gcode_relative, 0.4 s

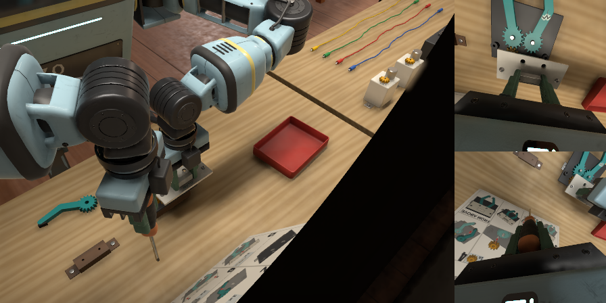R 551 -38 249, 0 0 -100, -71 71 0, 29. L 413 99 91, 0 0 -100, -10 99 0, 39. Base. Camera 838 -115 688, -53 42 -74, 60 80 2

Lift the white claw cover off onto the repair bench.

T1 G91 G1 X0.0 Y0.0 Z0.0 A0.0 B0.0 C0.0 S0.0
T2 G91 G1 X37.1 Y38.5 Z-5.3 A0.0 B0.0 C0.0 S29.5
